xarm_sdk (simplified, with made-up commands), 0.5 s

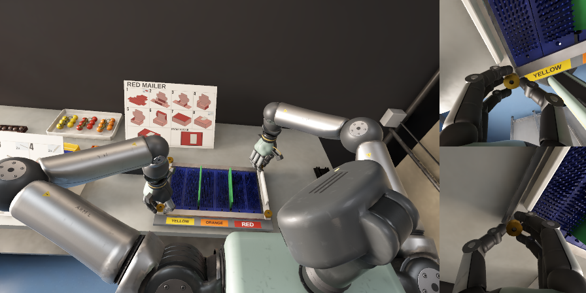R 628 -66 44, -7 0 -100, -51 86 3, 24, tips 0 -19 145, 23 11 146, 0 22 148, -23 12 146. L 397 331 47, 5 0 -100, -48 -88 -2, 26, tips 0 20 145, 23 -9 144, 0 -24 147, -23 -8 143. Base. Camera -83 214 806, 73 -9 -68, -2 -99 11
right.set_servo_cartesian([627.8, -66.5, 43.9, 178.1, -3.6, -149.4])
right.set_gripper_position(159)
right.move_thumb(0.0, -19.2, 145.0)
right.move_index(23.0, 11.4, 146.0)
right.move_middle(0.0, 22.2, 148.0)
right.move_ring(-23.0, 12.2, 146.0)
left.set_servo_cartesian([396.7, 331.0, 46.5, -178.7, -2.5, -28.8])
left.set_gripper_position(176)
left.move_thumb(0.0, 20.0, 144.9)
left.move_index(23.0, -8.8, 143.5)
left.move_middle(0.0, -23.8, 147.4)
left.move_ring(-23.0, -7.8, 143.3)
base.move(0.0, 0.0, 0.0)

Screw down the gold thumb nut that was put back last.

right.set_servo_cartesian([628.0, -66.6, 43.9, 178.2, -3.5, -149.4])
right.set_gripper_position(58)
right.move_thumb(0.0, -15.1, 144.0)
right.move_index(23.0, 11.0, 146.1)
right.move_middle(0.0, 13.8, 145.7)
right.move_ring(-23.0, 12.3, 146.1)
left.set_servo_cartesian([397.8, 333.0, 50.7, -180.7, -2.9, 15.8])
left.set_gripper_position(249)
left.move_thumb(0.0, 27.3, 144.2)
left.move_index(23.0, -22.3, 146.1)
left.move_middle(0.0, -27.2, 146.3)
left.move_ring(-23.0, -22.3, 145.8)
base.move(0.0, -0.1, 0.0)
